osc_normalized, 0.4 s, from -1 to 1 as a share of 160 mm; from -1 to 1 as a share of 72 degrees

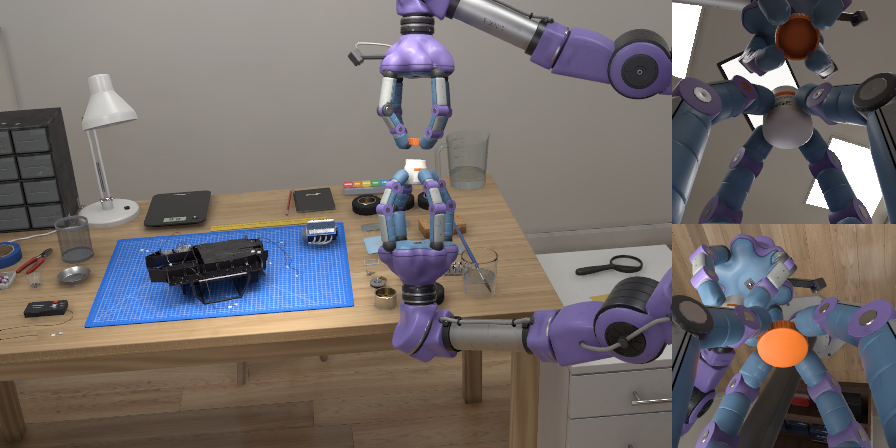R 743 0 469, -10 32 -94, -47 -85 -24, 34, tips 0 -27 179, 25 0 179, 0 26 179, -27 0 179. L 712 65 420, 13 -31 94, 82 -50 -28, 30, tips 0 25 179, 23 0 178, -2 -24 179, -28 0 179. Camera 103 1383 1010, 46 -78 -42, -87 -48 -6

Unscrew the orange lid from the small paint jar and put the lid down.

[0.181, -0.521, -0.163, -0.019, 0.056, -0.338, 0.82, 0.000, 0.021, -0.015, -0.034, 0.003, -0.021, 0.000, -0.032, -0.019, 0.029, -0.005, -0.017, 0.000, 0.000, 0.000, 0.000, 0.000, 0.000, 0.85, 0.000, 0.000, 0.000, 0.000, 0.000, 0.000, 0.006, 0.005, -0.003, 0.000, 0.000, 0.000]
